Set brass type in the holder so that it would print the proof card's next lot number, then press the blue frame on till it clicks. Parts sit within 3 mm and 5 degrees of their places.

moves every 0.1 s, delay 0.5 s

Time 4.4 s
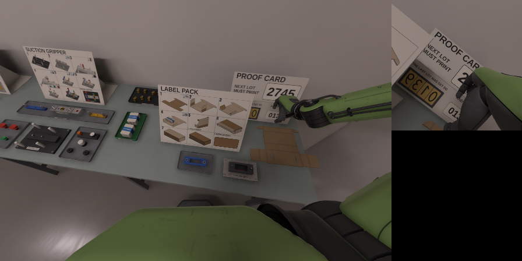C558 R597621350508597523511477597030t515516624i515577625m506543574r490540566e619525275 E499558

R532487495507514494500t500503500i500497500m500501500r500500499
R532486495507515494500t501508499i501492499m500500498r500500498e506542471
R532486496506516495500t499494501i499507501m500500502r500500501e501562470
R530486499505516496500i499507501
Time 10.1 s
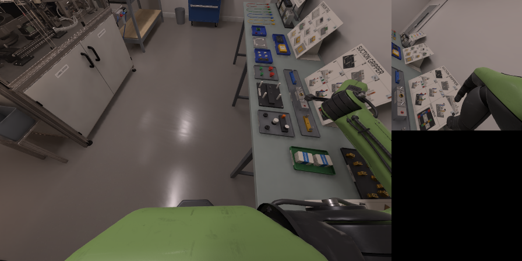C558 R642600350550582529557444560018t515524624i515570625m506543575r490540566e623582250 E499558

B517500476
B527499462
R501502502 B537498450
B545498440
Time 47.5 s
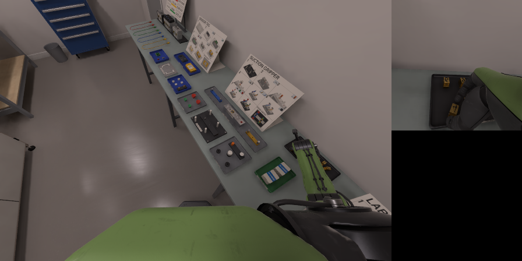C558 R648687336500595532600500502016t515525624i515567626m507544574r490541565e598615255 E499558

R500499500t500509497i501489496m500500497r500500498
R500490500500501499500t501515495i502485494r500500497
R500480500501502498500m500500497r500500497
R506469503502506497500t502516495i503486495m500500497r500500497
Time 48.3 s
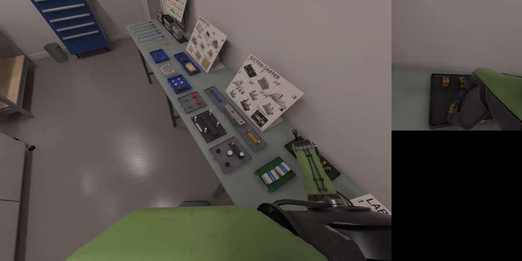C558 R647685336500595532600500501007t515530624i516559626m507544572r490541564e598615254 E499558

R521455508504518499500t502514496m500500497r500501497
R520453506505518499500
R519452505505517499500m500500497r500501498
R517453503506516499500
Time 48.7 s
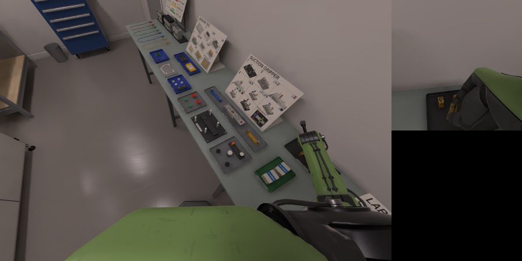C558 R653670338508593535599496487006t515531624i516559626m507544568r490541560e603611255 E499558

R516453501506516500500
R514454499506516500500
R512457497506515500500
R508467496505511500500
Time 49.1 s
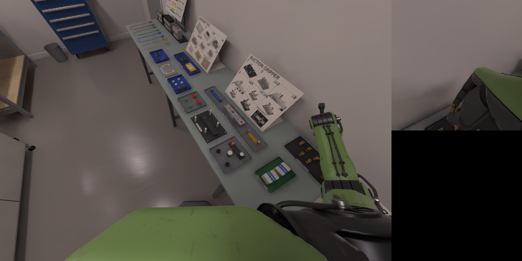C558 R662651342519591537592496462006t515531624i516559626m507544565r490542557e606604263 E499558

R505477497503508500500
R503489498
R501496499
hold
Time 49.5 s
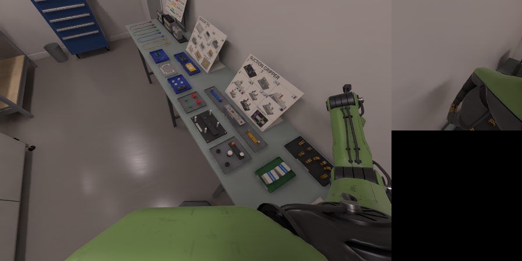C558 R669631344529587539581500441006t516531624i516559626m507544563r490543556e609597270 E499558

hold
hold
B493500491
B484500479
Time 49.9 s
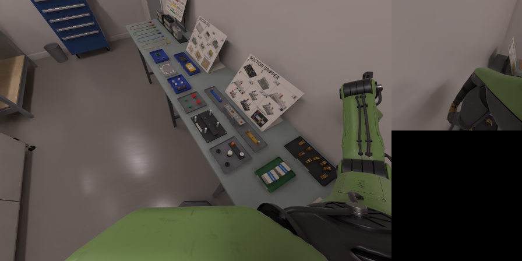C558 R673621342533585540573504431006t516531624i516559626m507544563r490543556e611592273 E499558

B480500473
R502497494 B487500481
R500499499501500500500 B496500490
B500500490
B501500481
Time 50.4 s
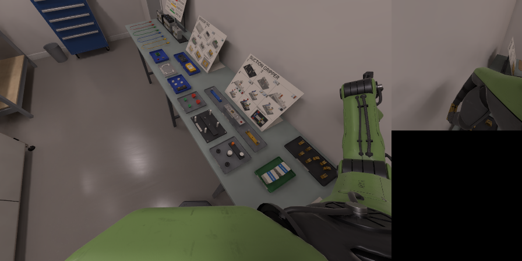C558 R672621342533586540573503431006t516531624i516559626m507544563r490543556e611592271 E499558

R500500501 B500500470
B500500460
R503498493 B500500450
B500500442
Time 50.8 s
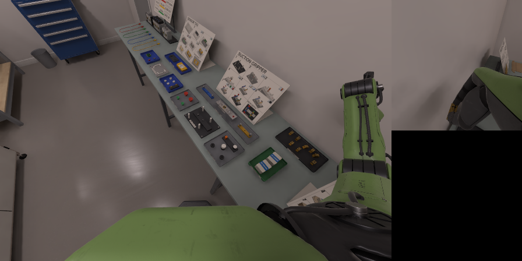C558 R673620343533585541573504431006t516531624i516559626m507544563r490543556e611592276 E499558

B500500436
R499500502500500500500 B500500431
R500499498 B500500426
B500500422
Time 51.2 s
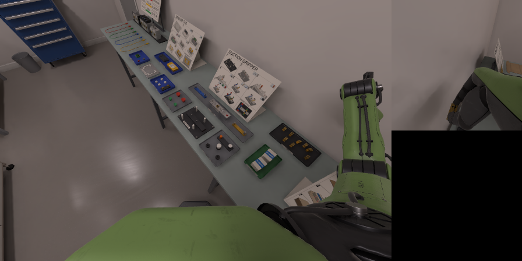C558 R673621342534585540573504431006t516531624i516559626m507544563r490543556e612592271 E499558

B500500419
B500500418
R499499501500500500500 B500500418
R499499500 B500500419
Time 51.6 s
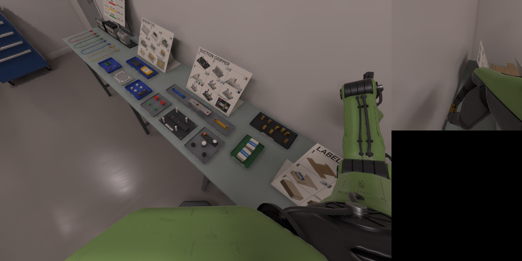C558 R673621342534585540572503431006t516531624i516559626m507544563r490543556e613592268 E499558

B500500421
B500500425
B500500430
B500500436
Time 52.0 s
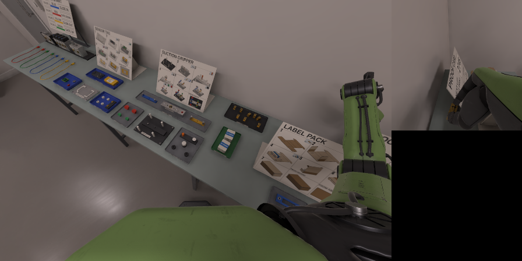C558 R673621342534585540572503431006t516531624i516559626m507544563r490543556e611592272 E499558

B500500443
R498499500 B500500451
B500500460
R499500501 B500500469
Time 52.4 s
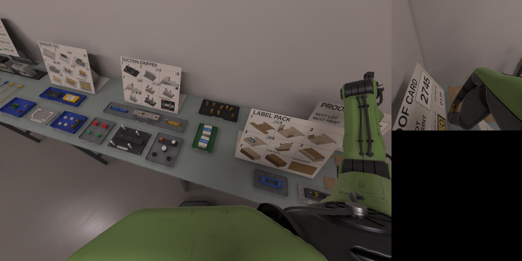C558 R673621342534585540572504431006t516531624i516559626m507544563r490543556e611592273 E499558

B500500479
R498499501 B500500489
R498499501
hold
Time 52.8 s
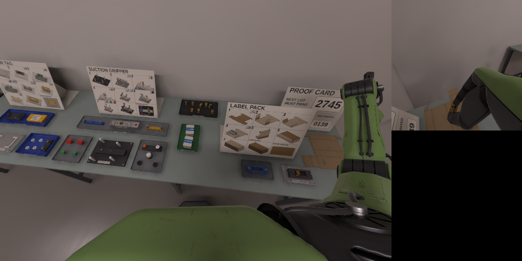C558 R673621342534585540572504431006t516531624i516559626m507544563r490543556e611592273 E499558

hold
hold
R500499500500500500500
R499499500
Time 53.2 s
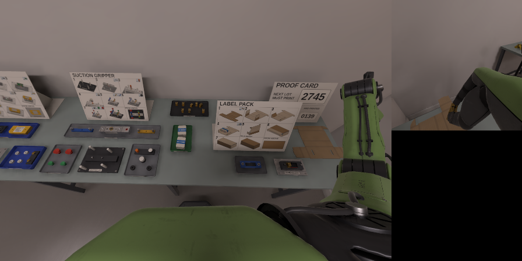C558 R673621343533585540573504431006t516531624i516559626m507544563r490543556e611592273 E499558

hold
hold
hold
R496508496500503501500
R492517492500507503500
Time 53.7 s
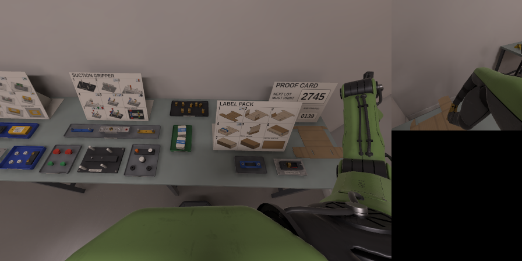C558 R673620343533585540573504431006t516531624i516559626m507544563r490543556e611592273 E499558

R488527488500511505500
R484534486499514505500
R481538482499515506500
R479539481498516505500
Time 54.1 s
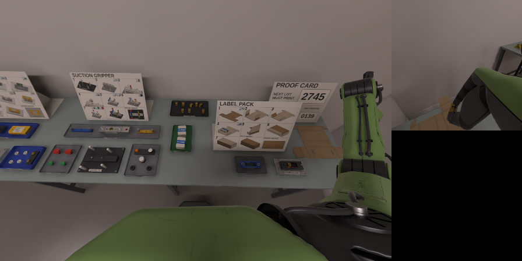C558 R672621342534585540572504431006t516531624i516559626m507544563r490543556e611592273 E499558

R477538480498517505500
R475538480497517505500
R473538480497516504500
R471537480496516503500
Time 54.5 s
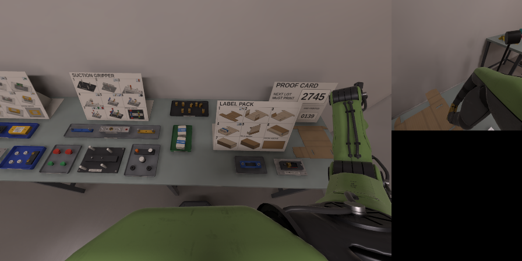C558 R667633337534588534559508420006t516531624i516559626m507544563r490543556e608596273 E499558

R470535480496516503500
R469534480495516502500
R467532481495515502500
R467530482494513502500
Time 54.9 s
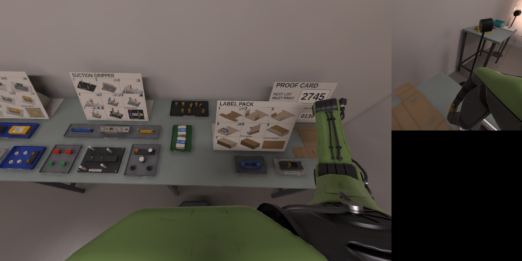C558 R657650328535591522537508407006t516531624i516559626m507544563r490543556e603602274 E499558

R472525486495511501500
R479521489497508501500
R488517495499504501500
R495514498500502501500
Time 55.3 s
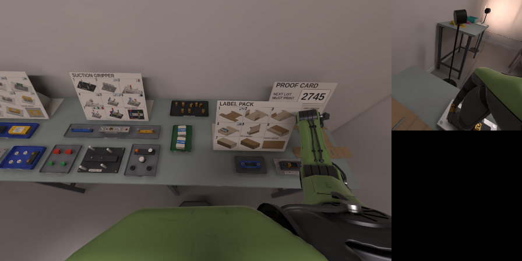C558 R644666319535593508514503401006t516531624i516559626m507544563r490543556e596608274 E499558

R499507500
hold
R500500501
hold
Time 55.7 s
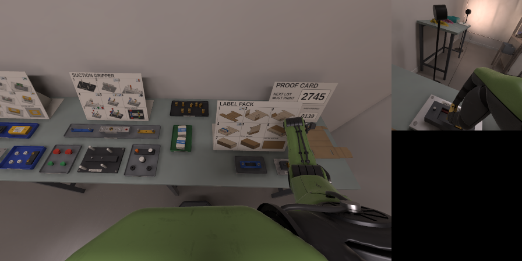C558 R633677312534594497499497400006t516531624i516559626m507544563r490543556e589613276 E499558

R499500500
R498501499
R497502498500500499500
R496503498
R497504498501500499500
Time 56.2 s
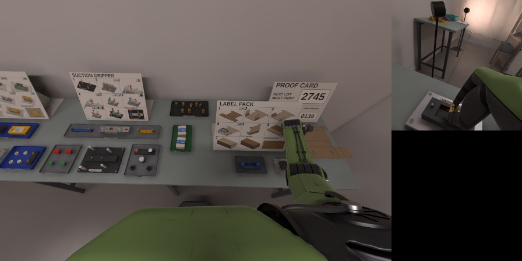C558 R633679312534594497499498400006t516531624i516559626m507544563r490543556e588613277 E499558

R498504499
R499505500
R500505501500500501500
R500505501
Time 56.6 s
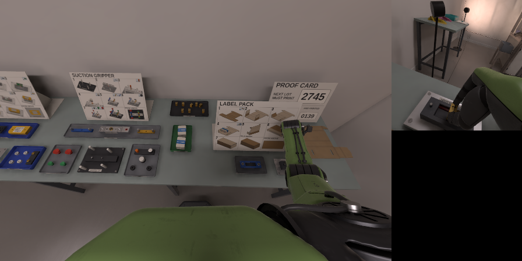C558 R632680312534594497498498400006t516531624i516559626m507544563r490543556e588613276 E499558

R500505500501500500500
R500505500
R500503499
hold
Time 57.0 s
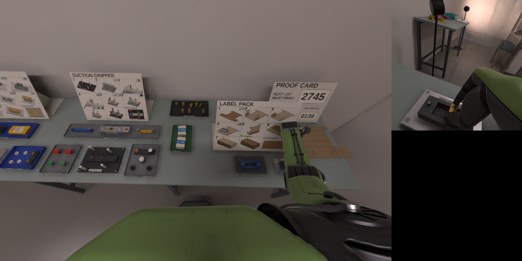C558 R631682311534594498498499400006t516531624i516559626m507544563r490543556e587614276 E499558

hold
R500500500t500511497i502489496
R500499500t500504499i501496499
Rt500499500i500501500
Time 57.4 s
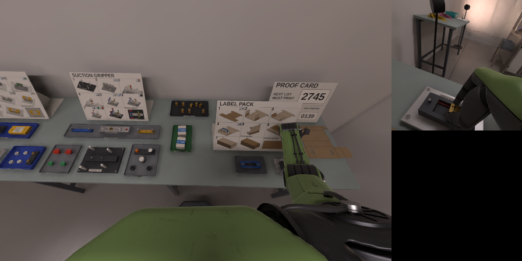C558 R632684312534594499498500400006t516531624i516559626m507544563r490543556e587614276 E499558

Rt500498500i499502500
Rt500497500i499503500
R500498500t500496500i499504500
R501489500499500499500t500493500i500509500m500501503r500498504
R504480500499498498500t500497500m500499504r500497506
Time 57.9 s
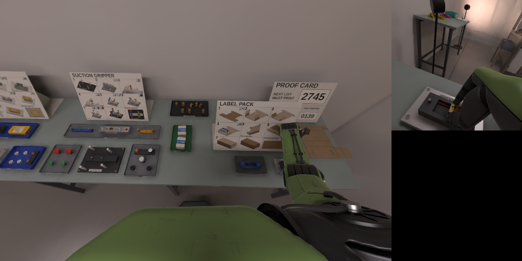C558 R631683312534594499498500400007t516530624i516559626m507544563r490543556e587614276 E499558

R516474499498492500500i500505499m499499508r500498506
R528473497496487503500m499499507r500500506
R535473497495484505500m500500503
R534474498494483505500m500500502r500500503
